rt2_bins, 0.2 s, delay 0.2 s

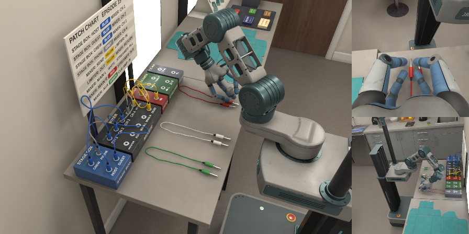R 351 -238 896, -70 7 -71, 57 65 -50, 29, tips 0 -24 157, 24 0 157, 0 24 157, -24 0 157. Base. Camera 215 845 1758, 24 -69 -68, -94 -35 2

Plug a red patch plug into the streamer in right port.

0 128 127 125 128 128 127 209 128 128 128 128 128 128 128 128 128 128 128 128 128 128 128
